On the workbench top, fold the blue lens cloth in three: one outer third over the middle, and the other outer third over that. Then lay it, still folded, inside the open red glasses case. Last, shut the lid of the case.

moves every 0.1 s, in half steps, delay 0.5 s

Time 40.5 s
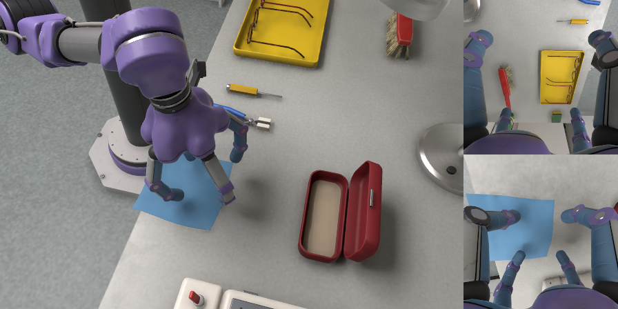C554 R487644342521598495554484418099t500440679i560500679m500559679r440500679 L547580419500600500416500446195t500610679i610500679m500390679r390500679

R455518510499502485500
R469524507496500476500
R480530505496500470500
R485532501495500468500
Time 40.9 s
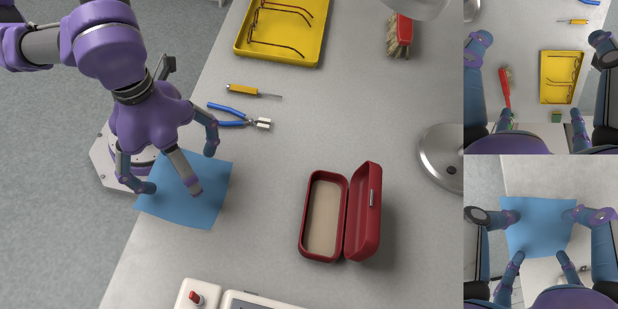C554 R475644346525597493551481416100t500440679i560500679m500559679r440500679 L547580419500600500416500446195t500610679i610500679m500390679r390500679

R493528498494500470500
R499520498495498474500
R508512497496498482500
R513506495499500490500
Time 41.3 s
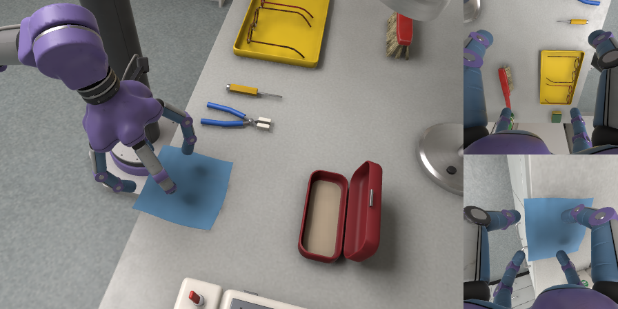C554 R465648348534594490547474416100t500440679i560500679m500560679r440500679 L547580419500600500416500446195t500610679i610500679m500390679r390500679

R519502493
R523502494
R520500495501500502500
R514498497500500506500
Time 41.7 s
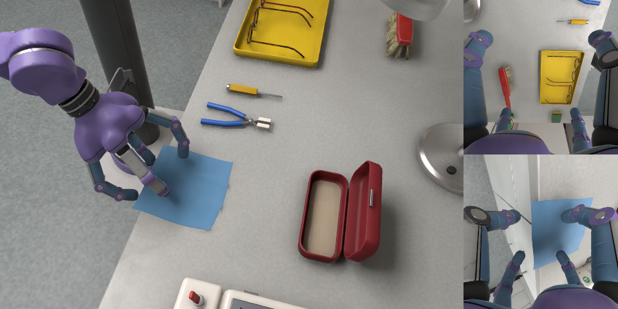C554 R464653349552585487541462417100t500440679i560500679m500560679r440500679 L547580419500600500416500446195t500610679i610500679m500390679r390500679

R512496498504500516500
R512494498507500525500
R511490496507500531500
R511488496506502536500
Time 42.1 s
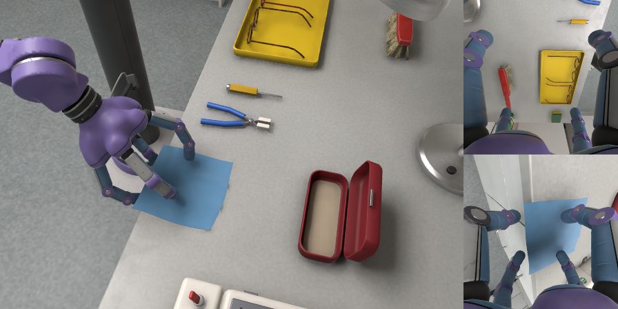C554 R468654347555582486539460417100t500440679i560500679m500560679r440500679 L547580419500600500416500446195t500610679i610500679m500390679r390500679

R512488498505502532500
R510490499505500526500
R504494501504500518500
Rr501500500
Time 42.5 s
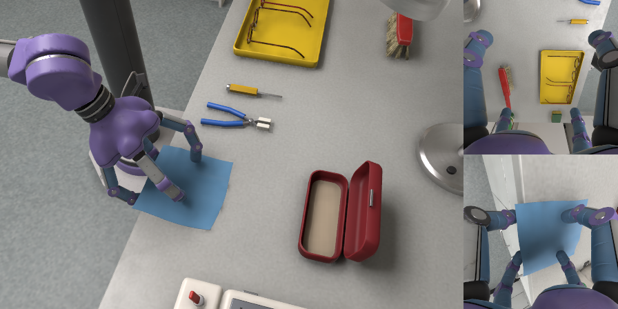C554 R470653347547588489543467416100t500440679i560500679m500560679r440500679 L547580419500600500416500446195t500610679i610500679m500390679r390500679

Rt500501499
hold
Rt500501500
R502500499501500502500t500501500
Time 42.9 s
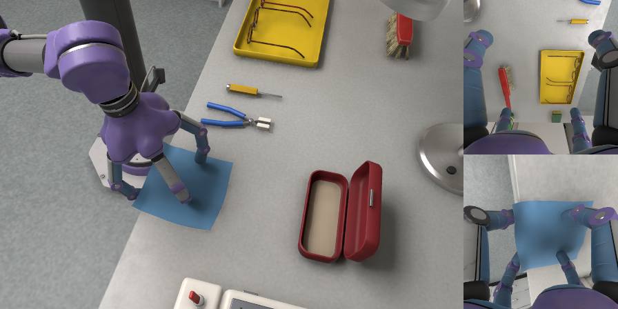C554 R471651347527596494549481415101t500439679i560500679m500560679r440500679 L547580419500600500416500446195t500610679i610500679m500390679r390500679

R501504497501500508500
R500508500501500510500
R494506502501500508500t500501500
R486504503
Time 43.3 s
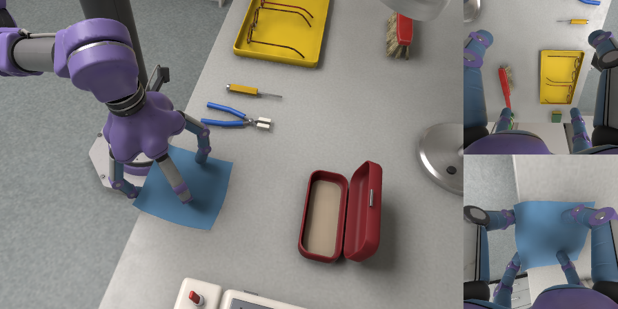C554 R472651347523597494550483415100t500440678i560500679m500560679r440500679 L547580419500600500416500446195t500610679i610500679m500390679r390500679

R482506504
R480506505t500499500i499498500
R480506503
R480504503i498497500
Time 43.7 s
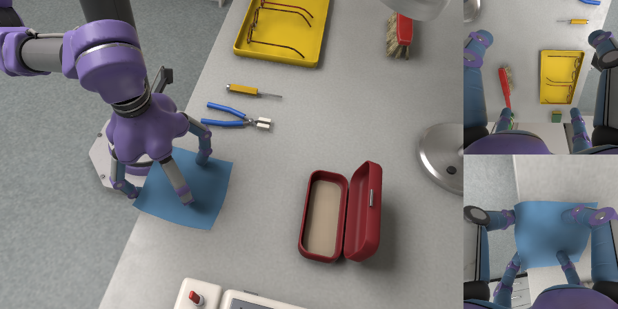C554 R472652347519598495550486415100t500440679i560501679m500560679r440500679 L547580419500600500416500446195t500610679i610500679m500390679r390500679

R484504504499500498500
R488502502499500492500i497498500
R489496500496500484500m499499500
R492488501493500475500i499500500
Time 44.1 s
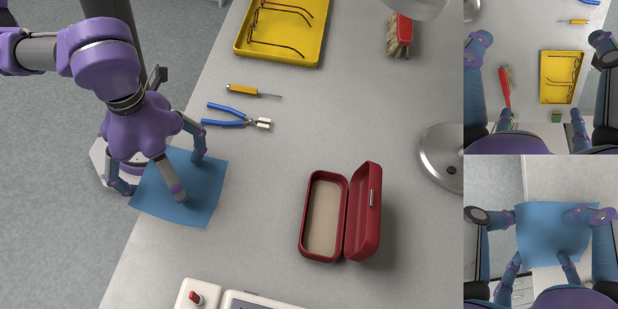C554 R468652348518598495550486415100t500441679i561501679m500560679r440500679 L547580419500600500416500446195t500610679i610500679m500390679r390500679

R496484501493500469500i500501500
R500482500492500465500i501501500m501500500
R506480498492498467500
R512478498494498470500
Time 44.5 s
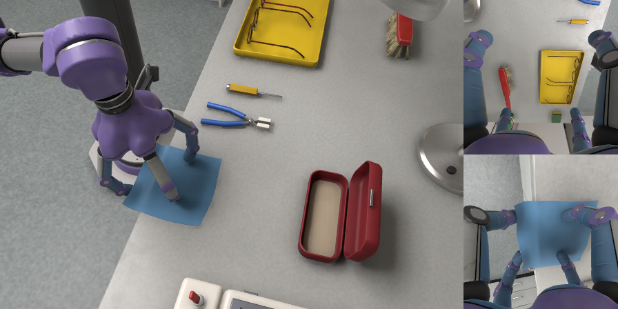C554 R466652348523597494550484415100t500440679i559499679m500560679r440500679 L547580419500600500416500446195t500610679i610500679m500390679r390500679

R518478496496498478500
R520482495
R524484496501500497500
R530488494501500504500
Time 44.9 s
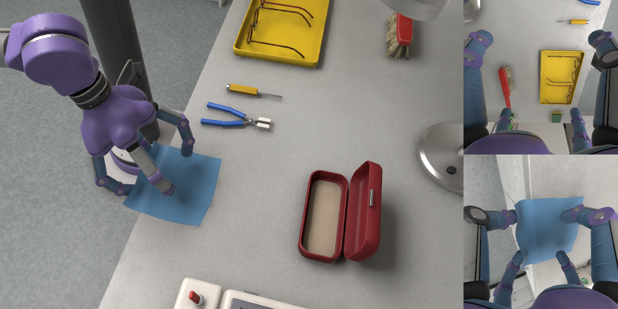C554 R466648348543590488544468416100t500440679i559500679m500560679r440500679 L547580419500600500416500446195t500610679i610500679m500390679r390500679

R529490492501500508500
R527494492501500510500
R516496496
R506498500
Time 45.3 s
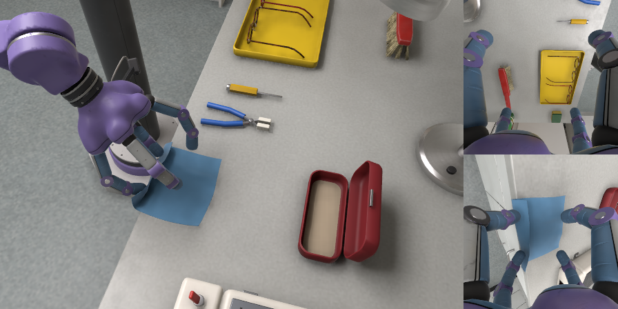C554 R470644347553584486540461417100t500440679i560500679m500560679r440500679 L547580419500600500416500446195t500610679i610500679m500390679r390500679

R500500500
hold
hold
R496498499501506502500
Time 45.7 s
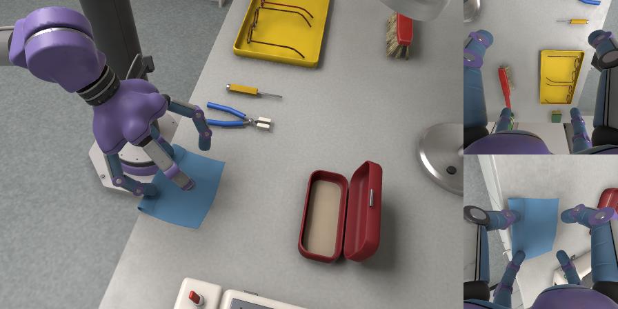C554 R476642346549586488543464417100t500440679i560500679m500560679r440500679 L547580419500600500416500446195t500610679i610500679m500390679r390500679

R487498498501514504500
R481498500501514504500
R478502504501508504500
R484506504
R494510502
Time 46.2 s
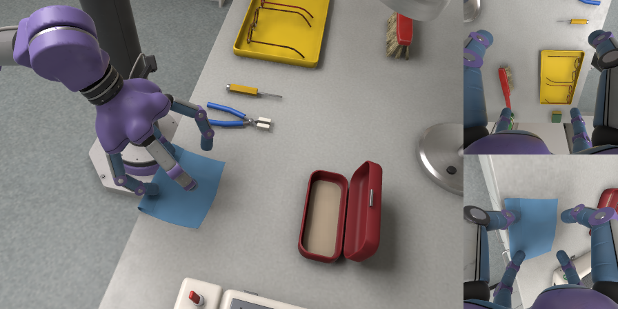C554 R476642346548587488543464417100t500440679i560500679m500560679r440500679 L547580419500600500416500446195t500610679i610500679m500390679r390500679

R506508498
R513502495499500498500
R517498494499500496500
R517500494499500496500
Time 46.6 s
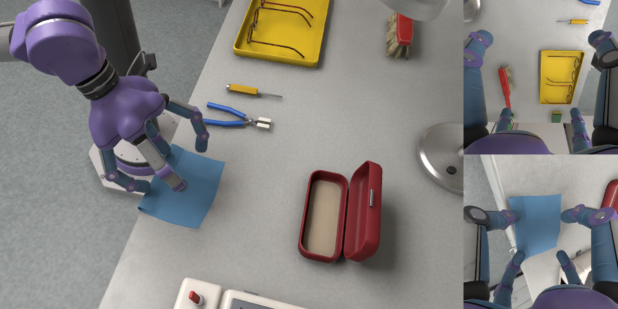C554 R472642346545588485536466413100t500440679i560500679m500560679r440500679 L547580419500600500416500446195t500610679i610500679m500390679r390500679

R519502493
R520502495
R518502496
R518502496
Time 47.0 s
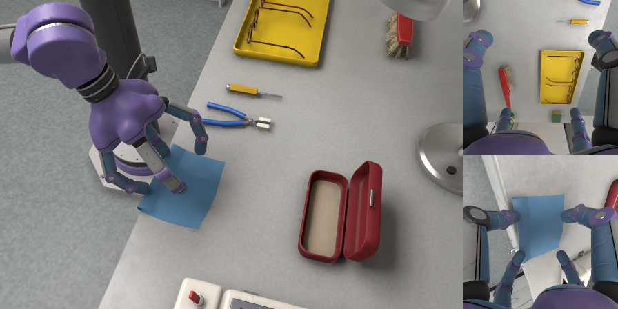C554 R473643345545588485536466413100t500440679i560500679m500560679r440500679 L547580419500600500416500446195t500610679i610500679m500390679r390500679

R513500495
R508500497
hold
hold
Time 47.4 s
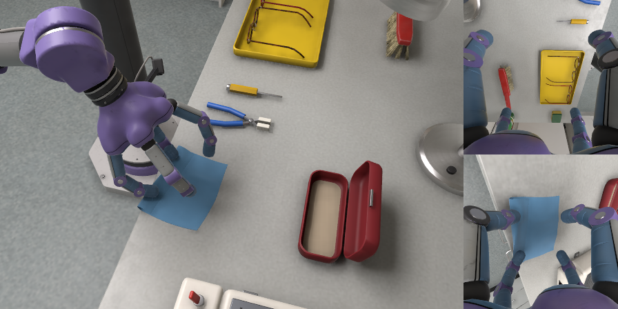C554 R477644344547587484536465413100t500440679i560500679m500560679r440500679 L547580419500600500416500446195t500610679i610500679m500390679r390500679

hold
R497492499501500502500
R496486499504502505500
R495490498511504513500
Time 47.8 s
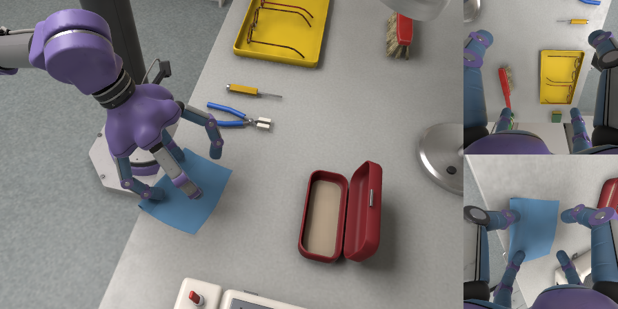C554 R479644343547587484536465413100t500440679i560500679m500560679r440500679 L547580419500600500416500446195t500610679i610500679m500390679r390500679

R495498498516506522500
R494504496520506527500
R492506496521508529500
R492506496521508529500
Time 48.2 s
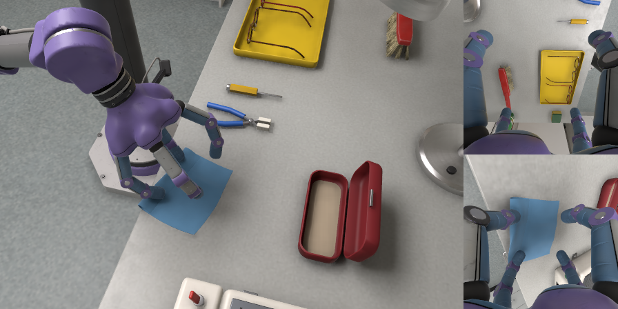C554 R479643343546588485536466413100t500440679i560500679m500560679r440500679 L547580419500600500416500446195t500610679i610500679m500390679r390500679

R494506496521508529500
R494508496521508529500
R492508496521508529500
R495508498517506524500
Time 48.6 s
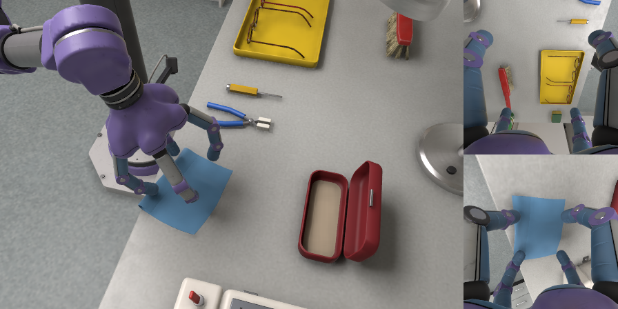C554 R477643343534594493536480409100t500440679i560500679m500560679r440500679 L547580419500600500416500446195t500610679i610500679m500390679r390500679

R497508499512504517500
R497512499
R497516499
R498512501
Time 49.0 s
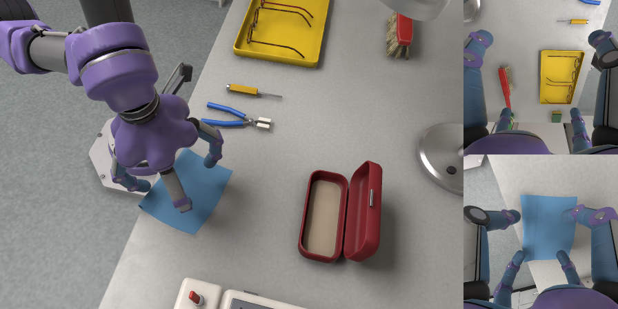C554 R475645343513599509532504405100t500440679i560500679m500560679r440500679 L547580419500600500416500446195t500610679i610500679m500390679r390500679

hold
R500502500
hold
Rm499501500
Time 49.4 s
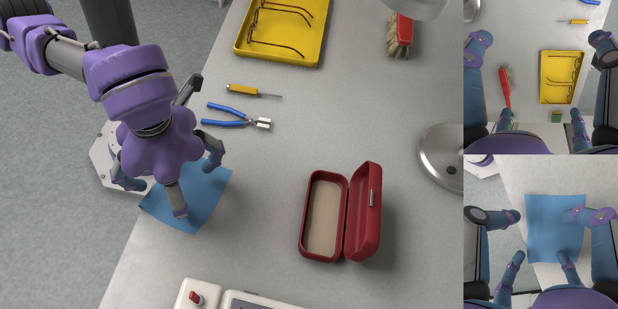C554 R474647343503599516529515405100t500440679i560500679m500560679r440500679 L547580419500600500416500446195t500610679i610500679m500390679r390500679

R501502502497500503500
R501506502492498507500
R501508504488498508500
R501508504486500507500
R501506502489500506500t500502500i497500500m500498500r503500500
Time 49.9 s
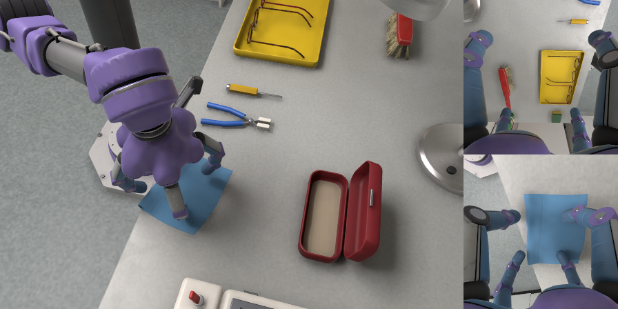C554 R474648343503599516529514405099t500440679i560500679m500559679r440500679 L547580419500600500416500446195t500610679i610500679m500390679r390500679

R501504497493500505500t500505499i492500499m500493499r508500499
R502504495t500504500i496500500m500496500r504500500
R504502494t500504500i497500500m500497500r503500500
R504500492501500502500t500503501i496500501m500497501r504500501
